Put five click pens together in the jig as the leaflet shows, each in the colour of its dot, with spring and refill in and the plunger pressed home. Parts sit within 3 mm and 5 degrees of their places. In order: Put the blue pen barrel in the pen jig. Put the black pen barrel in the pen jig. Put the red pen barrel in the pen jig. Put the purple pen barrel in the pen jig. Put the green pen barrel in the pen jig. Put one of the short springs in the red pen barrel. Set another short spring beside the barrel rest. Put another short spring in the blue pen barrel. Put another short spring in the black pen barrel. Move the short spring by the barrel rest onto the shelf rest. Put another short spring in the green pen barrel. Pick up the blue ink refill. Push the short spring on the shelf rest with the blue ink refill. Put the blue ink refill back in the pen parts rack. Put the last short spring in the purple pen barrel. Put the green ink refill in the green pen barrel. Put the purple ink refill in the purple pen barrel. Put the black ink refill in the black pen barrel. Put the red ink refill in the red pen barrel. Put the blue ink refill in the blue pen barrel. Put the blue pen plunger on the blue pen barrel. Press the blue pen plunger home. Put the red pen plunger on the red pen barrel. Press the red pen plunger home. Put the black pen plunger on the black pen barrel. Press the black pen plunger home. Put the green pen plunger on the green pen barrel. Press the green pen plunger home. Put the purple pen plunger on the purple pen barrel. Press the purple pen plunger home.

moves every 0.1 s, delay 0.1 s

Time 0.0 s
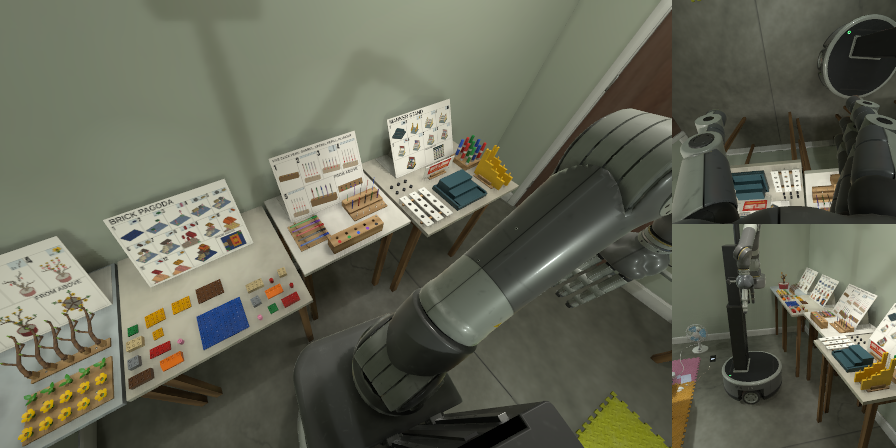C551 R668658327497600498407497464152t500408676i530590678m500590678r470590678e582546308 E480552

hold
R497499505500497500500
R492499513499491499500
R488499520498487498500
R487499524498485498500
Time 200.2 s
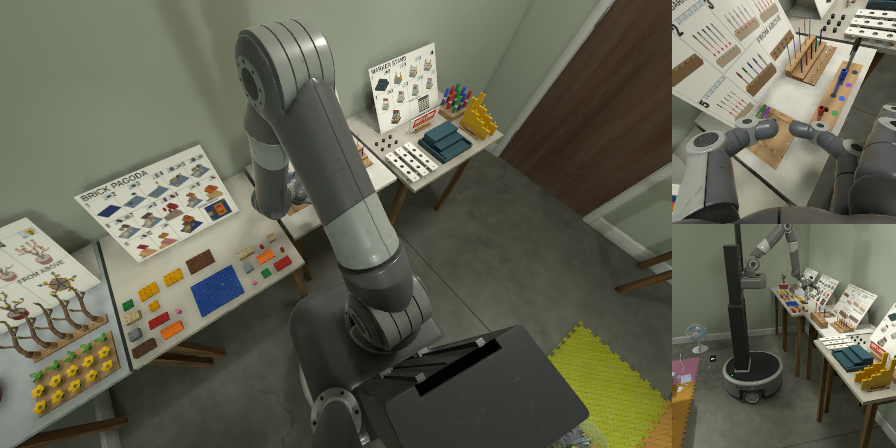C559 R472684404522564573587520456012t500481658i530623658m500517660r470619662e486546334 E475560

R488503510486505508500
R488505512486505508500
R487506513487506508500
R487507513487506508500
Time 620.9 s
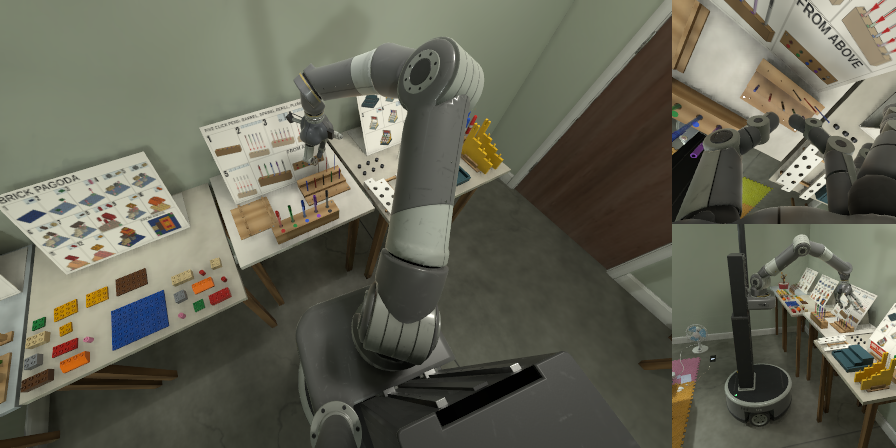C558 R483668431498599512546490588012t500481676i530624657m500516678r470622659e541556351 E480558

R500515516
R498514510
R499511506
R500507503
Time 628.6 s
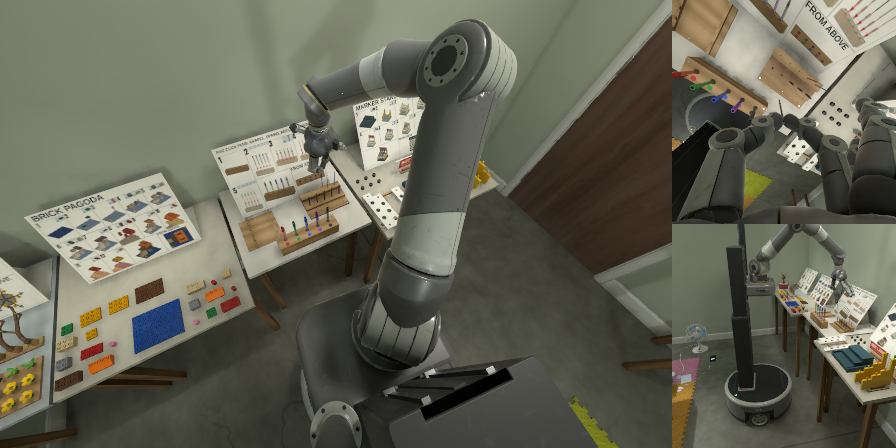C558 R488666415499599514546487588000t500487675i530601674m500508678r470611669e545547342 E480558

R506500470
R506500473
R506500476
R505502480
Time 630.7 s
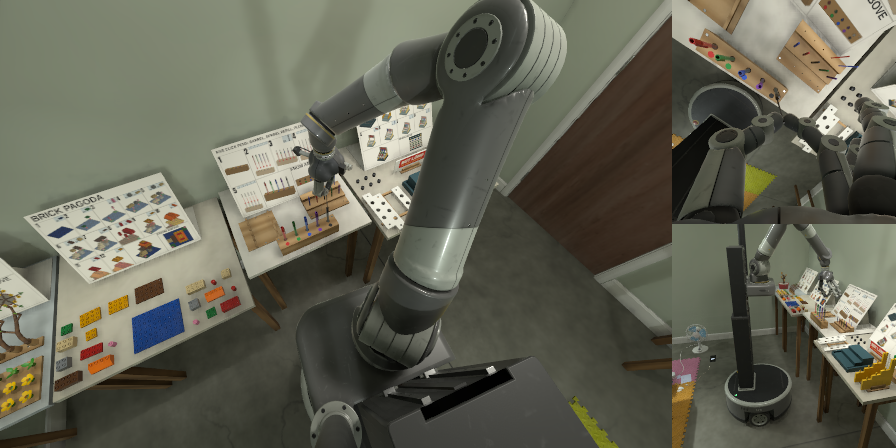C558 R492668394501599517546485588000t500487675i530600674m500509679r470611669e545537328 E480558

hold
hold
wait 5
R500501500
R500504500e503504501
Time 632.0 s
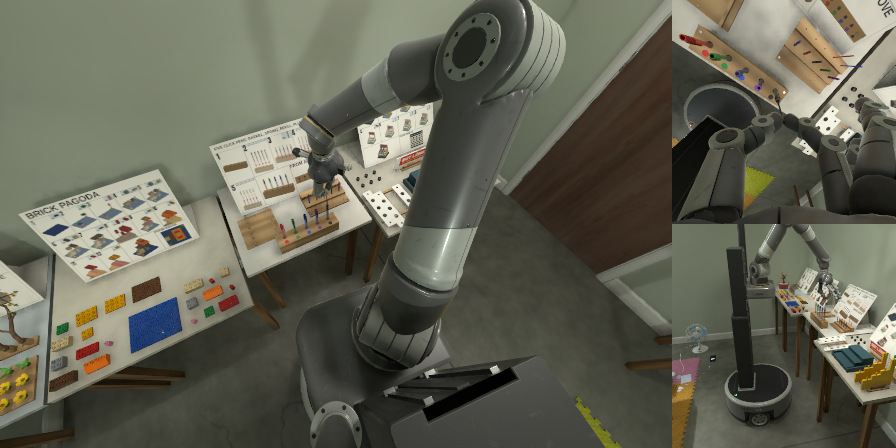C557 R492669394502598517545483588000t500487675i530600674m500509679r470611669e545536328 E480558

R500525500e500522501
R500522500e500521500
R500520500e501520499
R500520500e501520499
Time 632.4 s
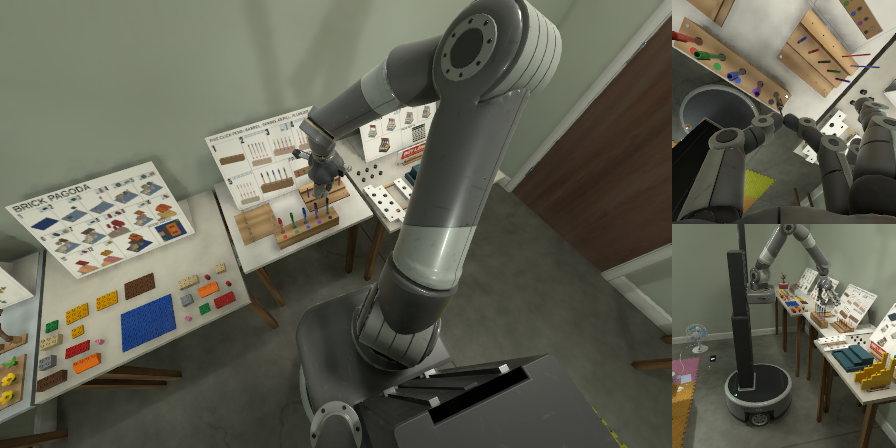C558 R492670394502598517545483588000t500487675i530600674m500509679r470611669e545536329 E480558

R500520500e500520499
R500517500e501519497
R500510500e501514495
Re501506497
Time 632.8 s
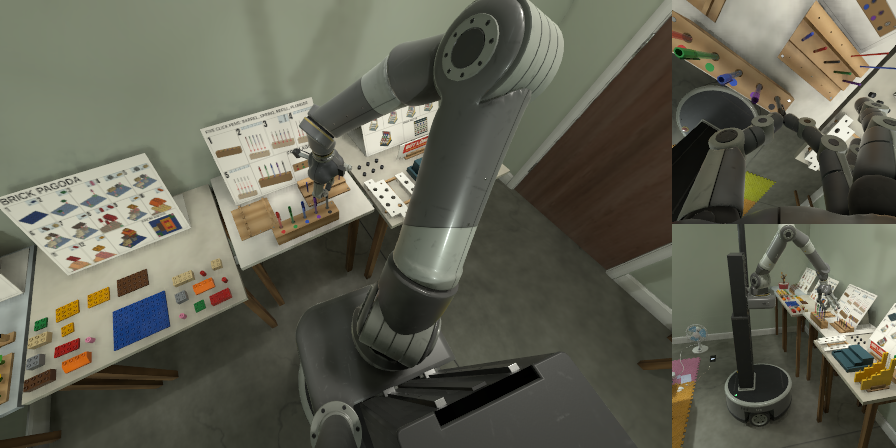C558 R492669394502598517545483588000t500487675i530600674m500509679r470611669e545536329 E480558

hold
hold
hold
hold
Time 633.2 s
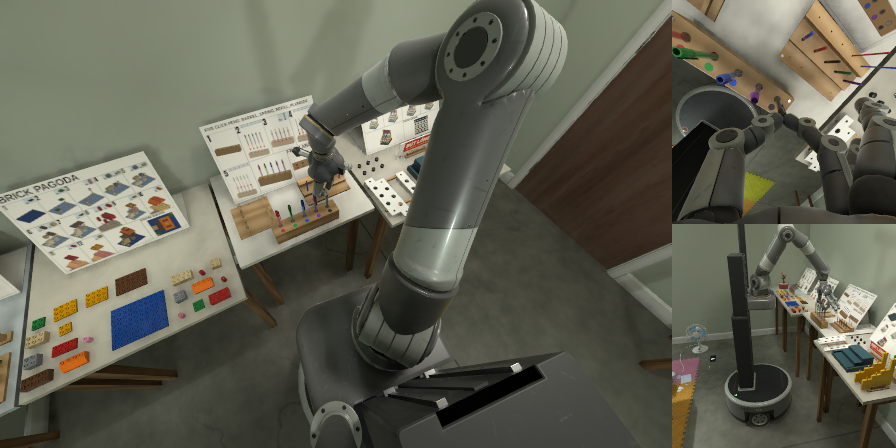C558 R492668394502598518545483588000t500487675i530600674m500509679r470611669e545537328 E480558

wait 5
Rt500503499m500496498r500500499
Rt500501500m500499500
Rt500499500m500501500r500501500
Rt500497500m500502500
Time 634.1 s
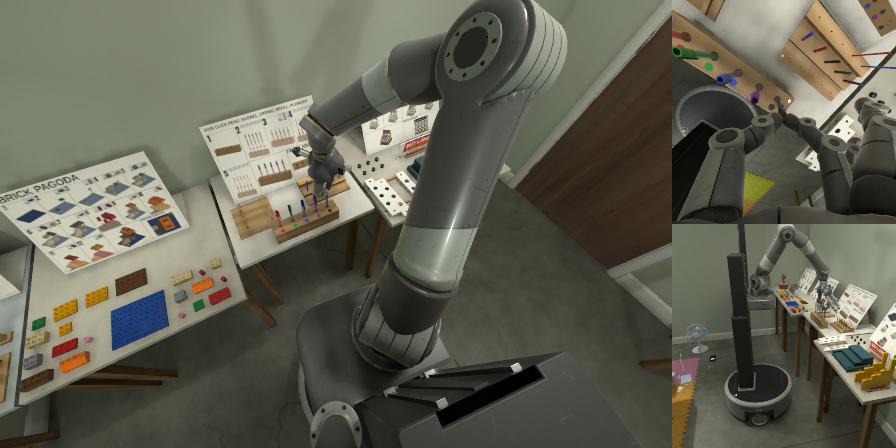C558 R492668394502598517545483588000t500487676i530600674m500509679r470607671e545537328 E480558

Rt500496500m500504500
Rt500494500i500505498m500508500r500505497
Ri500514492m500506499r500509493
Rt500498500i500518488r500511492
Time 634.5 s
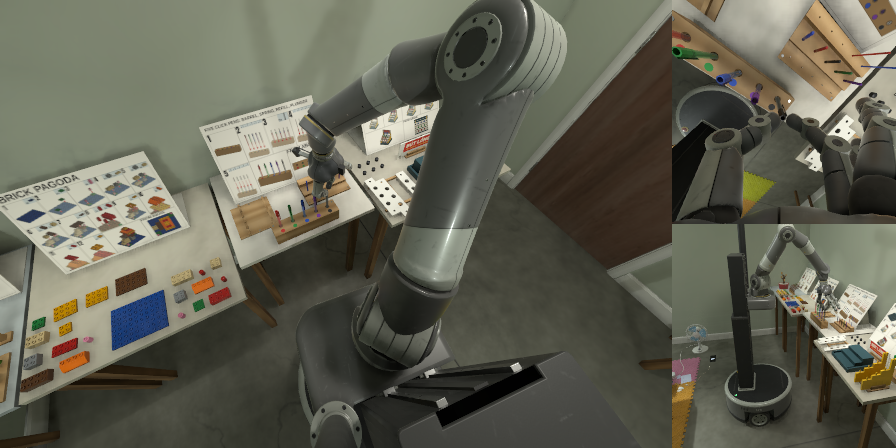C558 R492668394502598517545483588009t500482676i530603673m500515679r470612668e545537328 E480558

Ri500516489r500510492
Ri500512491r500507494
Ri500507494
Ri500504497r500502498
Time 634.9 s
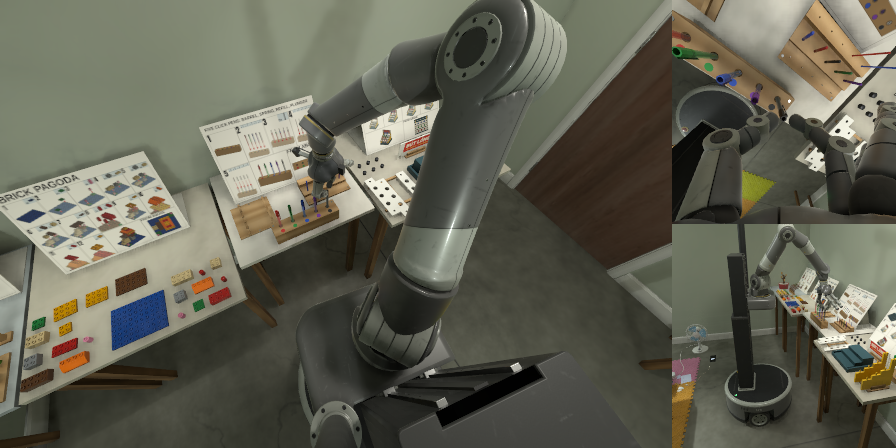C558 R492668394502598517545483588013t500481676i530621660m500517678r470623659e545537328 E480558

hold
Rr500501499
hold
hold
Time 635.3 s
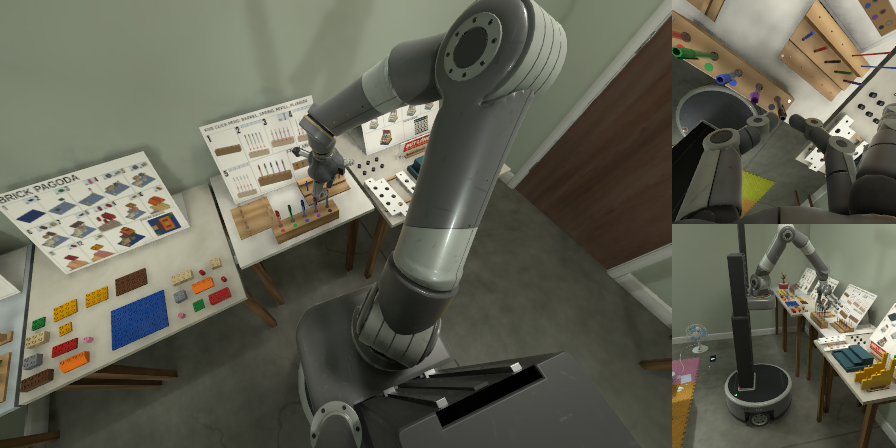C558 R492668394502598517545483588013t500481676i530624657m500517678r470624657e545537328 E480558

hold
hold
hold
hold
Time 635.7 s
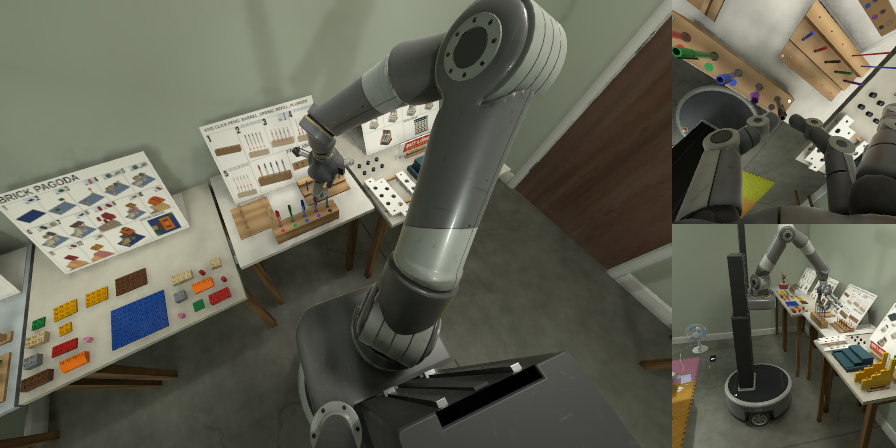C558 R492668394502598517545483588013t500481676i530624657m500517678r470624657e545537328 E480558

hold
R500493503
R500486508
R500485517500500501500
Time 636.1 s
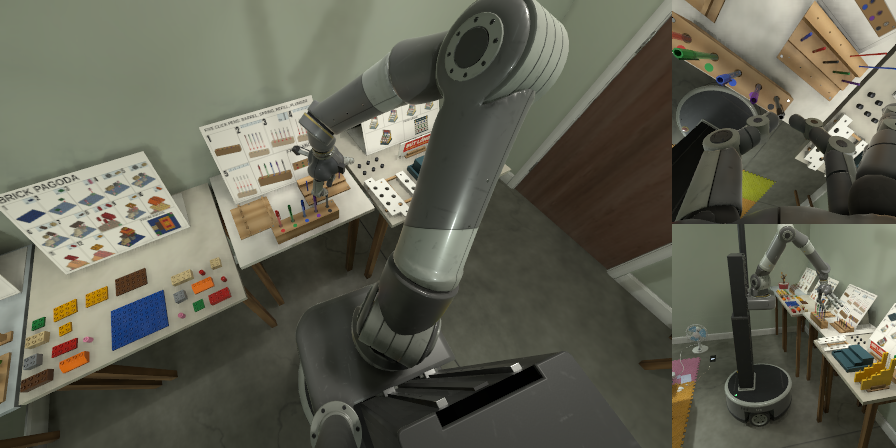C558 R492666395502598517545483588013t500481676i530624657m500517678r470624657e545536328 E480558

R501489526
R501494533499500501500
R500498534498500501500
R499501534499500501500e505519524
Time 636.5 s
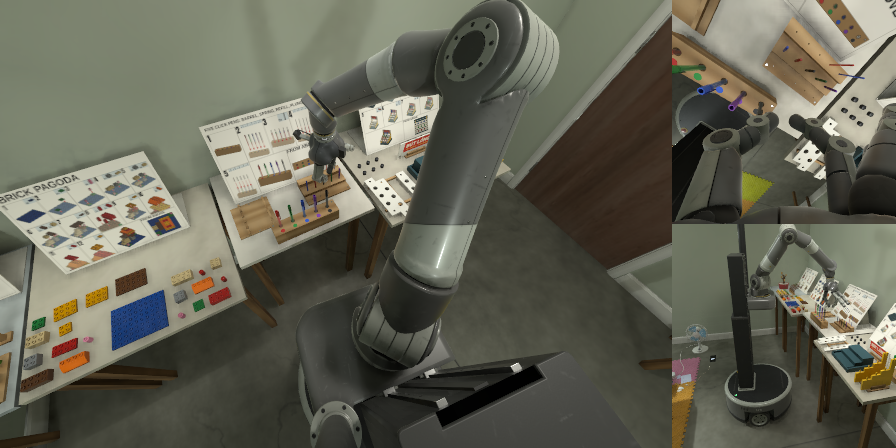C558 R492662407501599516546485588013t500481676i530624657m500517678r470624657e546539331 E480558

R499502534499500501500
R499504534
R498506534500500501500
R497508534
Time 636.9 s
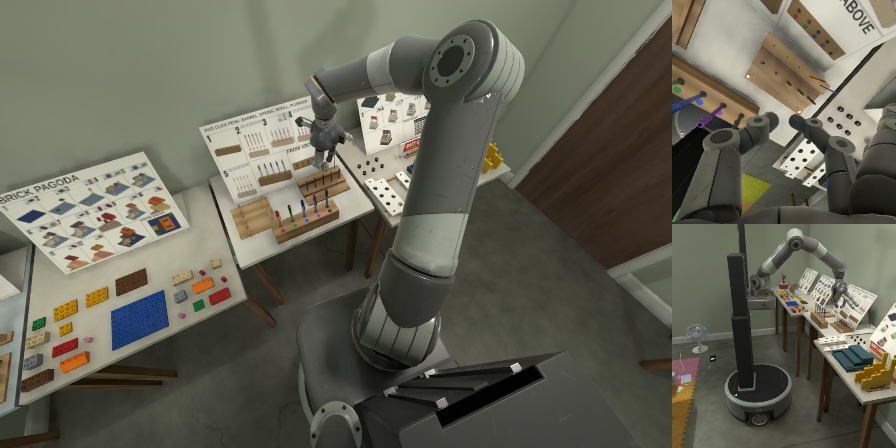C558 R492664422499599514546488588013t500481676i530624657m500517678r470624657e547548342 E480558

R498510533500500501500
R499512530
R500513527e497523518
R499513521
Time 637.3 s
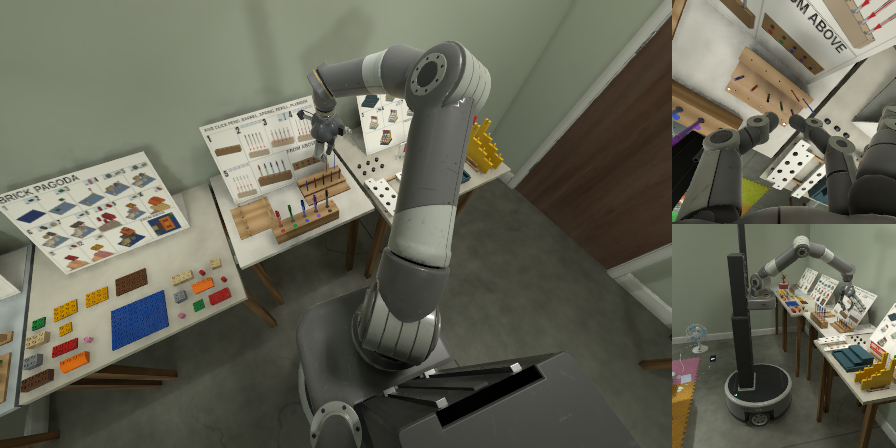C558 R491668436498599513546489588013t500481676i530624657m500517678r470624657e544558351 E480558

R499514515
R499513509
R500511504
R500506502
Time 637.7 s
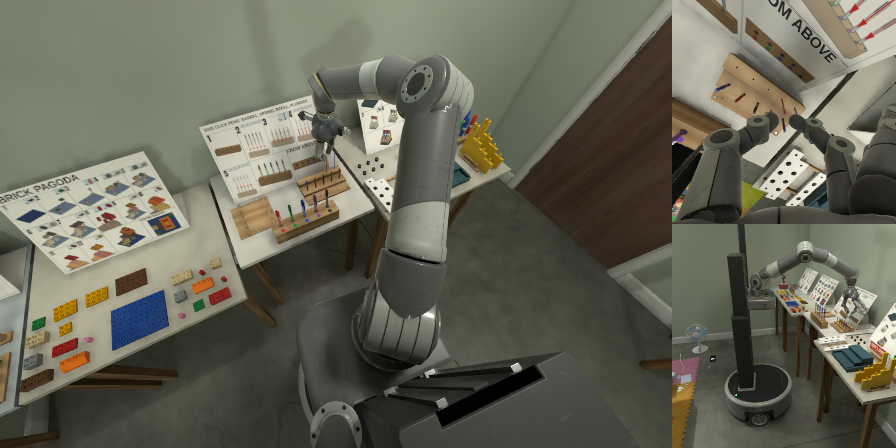C558 R491674441498599513546489588013t500481676i530624657m500517678r470624657e542565357 E480558

hold
R500500500500500500500
hold
hold
hold
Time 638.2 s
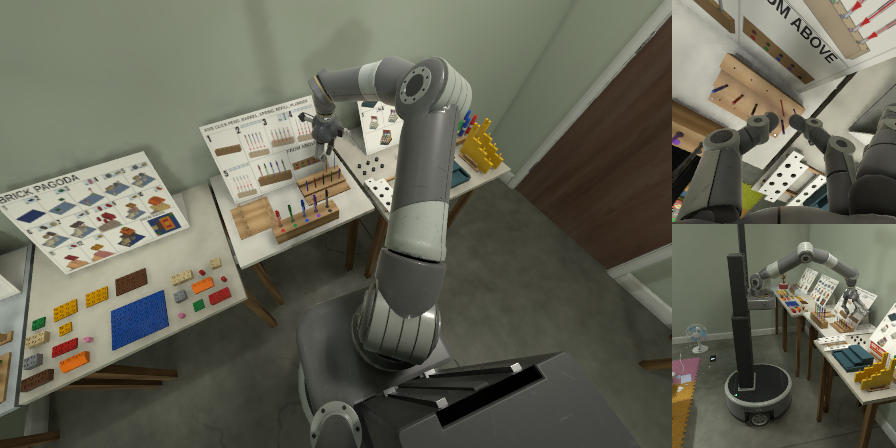C558 R491675442498599513546489588013t500481676i530624657m500517678r470624657e542566358 E480558

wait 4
R500503500e501504500
R500509500e501510500
R500513500e500513500
R500509500e500509500
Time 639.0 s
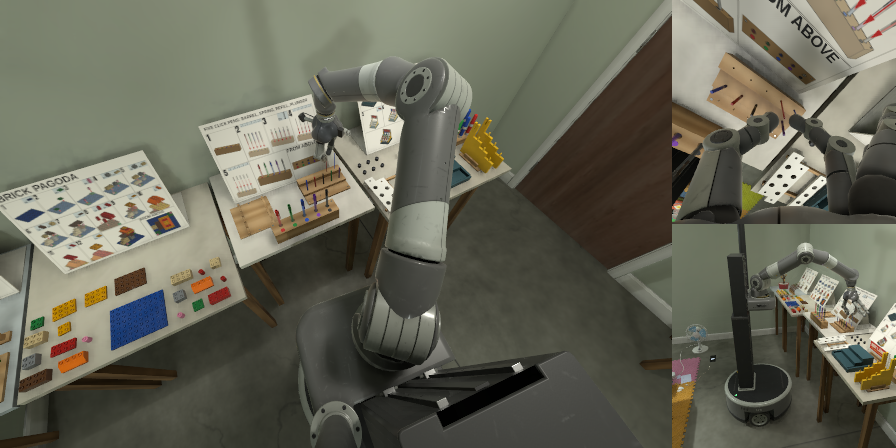C557 R491675442498599513546489588013t500481676i530624657m500517678r470624657e542566358 E480558

hold
hold
hold
hold
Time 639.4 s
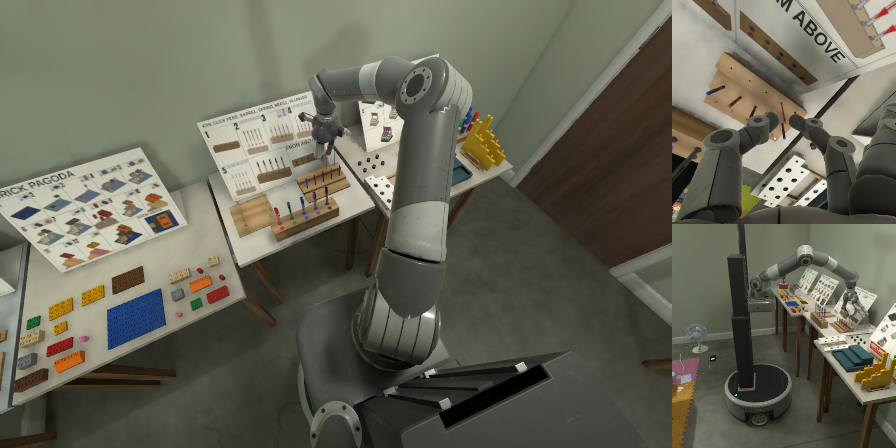C558 R491675442498599513546489588013t500481676i530624657m500517678r470624657e542566358 E480558

Rt500505500m500495500
hold
Rt500505500
Rt500505500m500495500
Rt500505500m500495500
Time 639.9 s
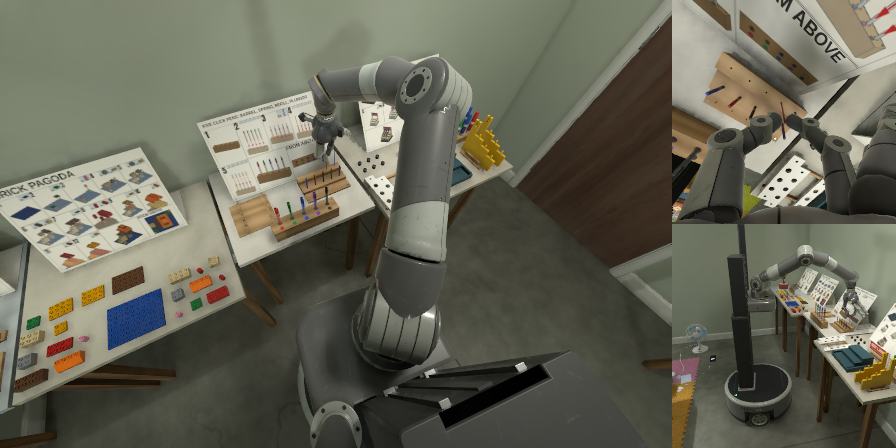C558 R491675442498599513546489588003t500486676i530624657m500512678r470624657e542566358 E480558

Rt500505500m500495500
Rt500502499m500497498
Rt500502499i500496503m500496498r500495505
Ri500494505r500493506
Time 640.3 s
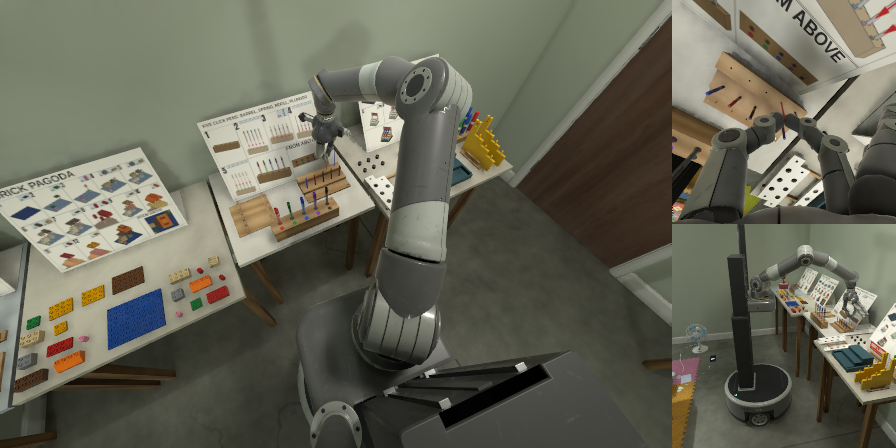C558 R491675442498599513546489588000t500489676i530624657m500509678r470624657e542566358 E480558

Rt500503499i500493506m500495499r500493506
Ri500492506r500495504
Rr500495503
hold
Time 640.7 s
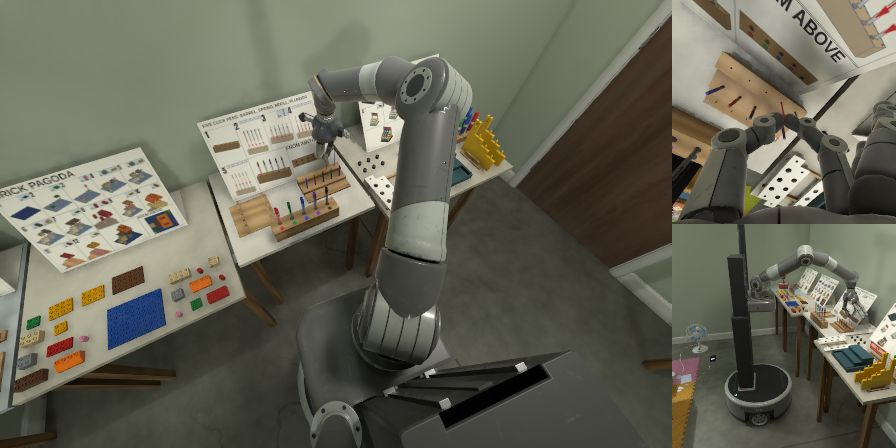C558 R491675442498599513546489588000t500489676i530615665m500509678r470617664e542566358 E480558

Rt500503499i500496502r500496503
Ri500497502r500496503
hold
hold
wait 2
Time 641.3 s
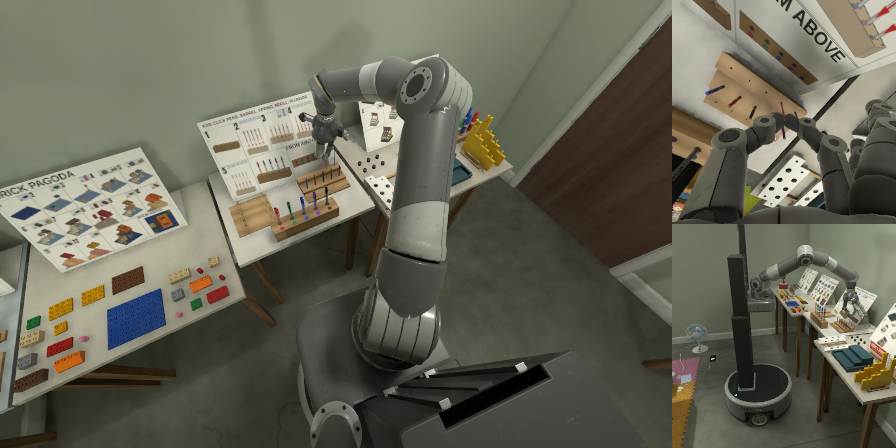C558 R491675442498599513546489588000t500489676i530610668m500509679r470610668e542566358 E480558

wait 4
Rt500502500m500497499
Rt500501500m500499500
Rt500499500m500501500
Rt500497500m500503500
Rt500496500m500504500
Rt500493500i500503498m500507500r500503498
Ri500509494r500509494
Ri500511492r500511492
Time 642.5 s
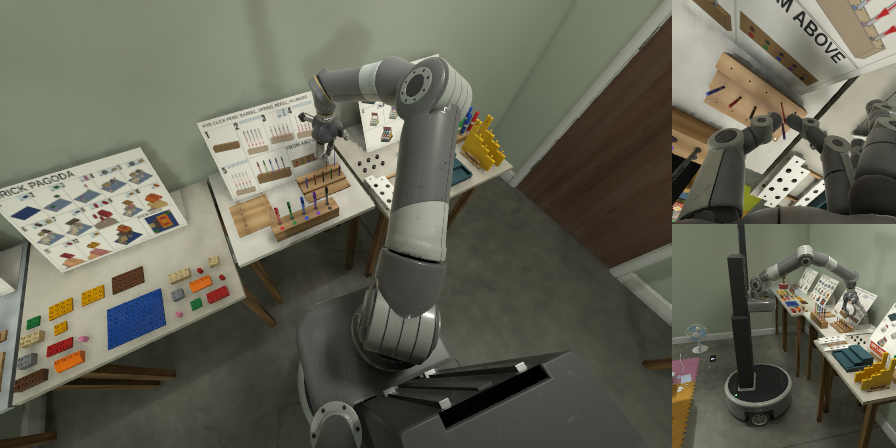C558 R491675442498599513546489588004t500485676i530611668m500513679r470610668e542566358 E480558

Ri500510492r500510492
hold
Ri500504497r500505496
Ri500502498
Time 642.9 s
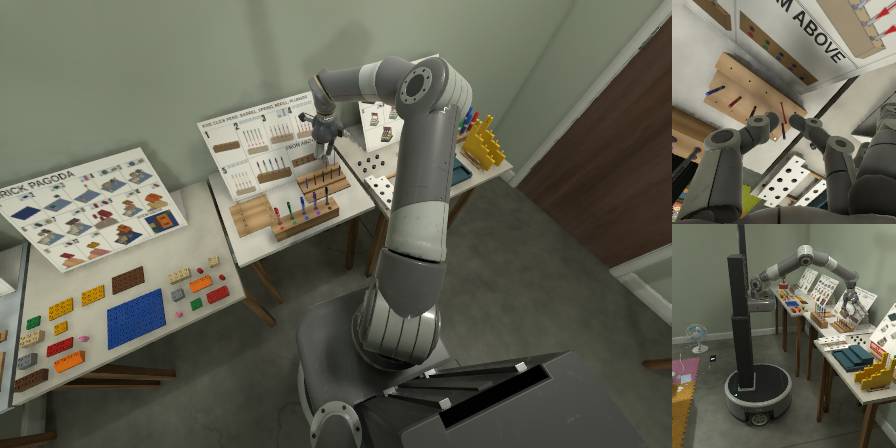C558 R491675442498599513546489588012t500481676i530623659m500517679r470621661e542566358 E480558

Rr500503497
R499501500
hold
hold
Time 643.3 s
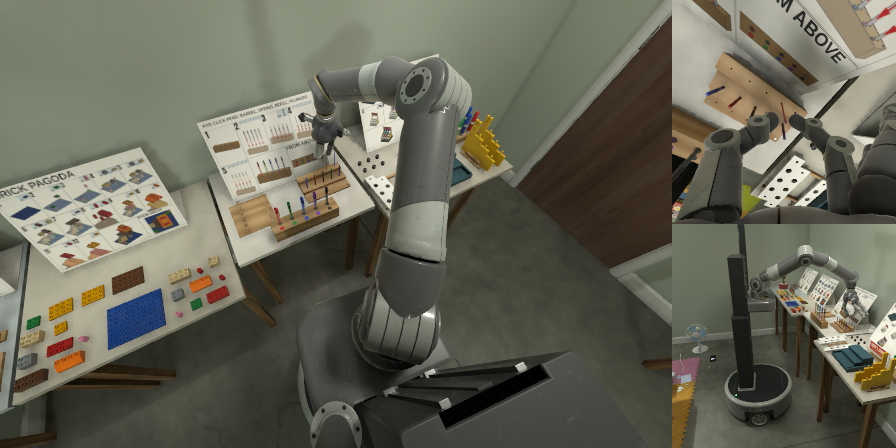C558 R491676442498599513546489588012t500481676i530624657m500517679r470624657e542567358 E480558

R500500501
hold
hold
hold
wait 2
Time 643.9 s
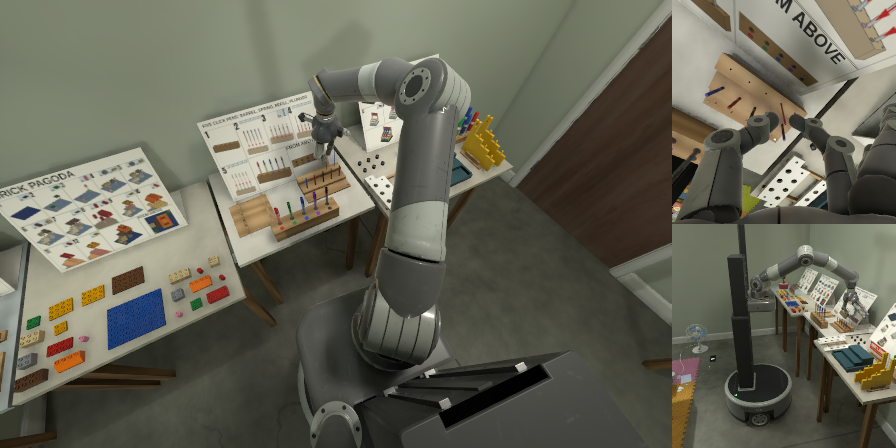C558 R491676442498599513546489588012t500481676i530624657m500517679r470624657e542567358 E480558

hold
hold
hold
R501500499
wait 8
Rt500506500m500494500
hold
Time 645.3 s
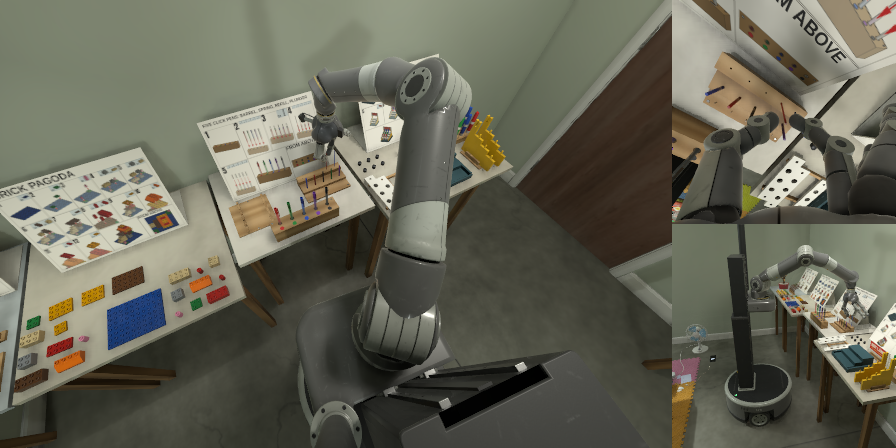C558 R491676442498599513546489588012t500481676i530624657m500517679r470624657e542567358 E480558

Rt500506500m500493500
Rt500506499m500493499
Rt500502499m500497498
Rt500504498i500497503m500493497r500497503
Rt500505498i500493506m500492496r500493506
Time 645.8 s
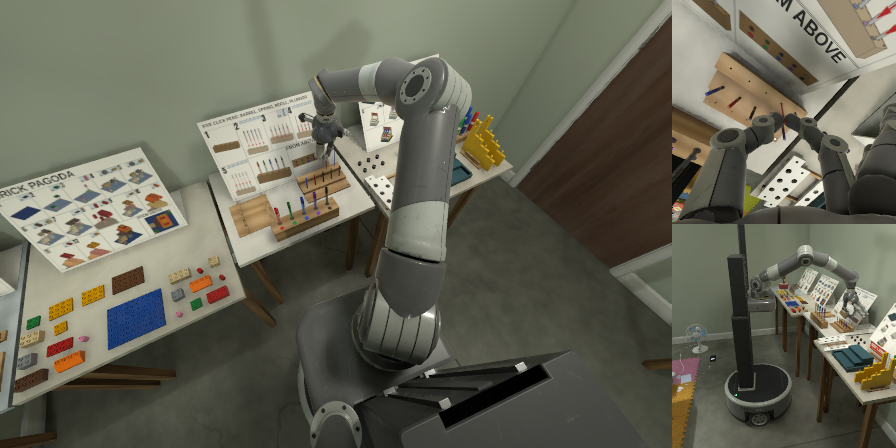C558 R491676442498599513546489588000t500487676i530624657m500510679r470624657e542567358 E480558

Ri500493506
Ri500492506r500492506
Ri500492506r500492506
Ri500492506r500492506
